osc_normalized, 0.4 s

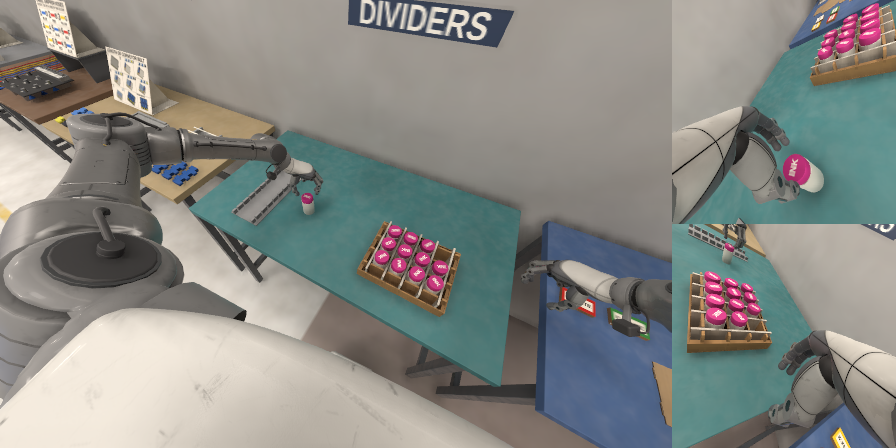R 516 -362 173, 0 0 -100, 77 63 0, 55, tips 13 15 134, 26 86 136, 7 87 135, -11 43 71. L 633 382 115, 0 0 -100, -63 78 0, 55, tips 13 -15 134, 25 -86 135, 7 -87 135, -11 -43 71. Base. Camera 123 30 734, 54 24 -81, 41 -91 0

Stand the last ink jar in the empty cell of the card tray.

[0.000, -0.002, 0.000, 0.000, 0.000, 0.000, -0.07, 0.000, 0.000, 0.000, 0.000, 0.000, 0.000, 0.000, 0.000, 0.000, 0.000, 0.000, 0.000, -0.003, -0.001, -0.142, 0.000, 0.000, 0.000, -0.07, 0.000, 0.000, 0.000, 0.000, 0.000, 0.000, 0.000, 0.000, 0.000, 0.000, 0.000, 0.000, 0.000, 0.000, 0.000]
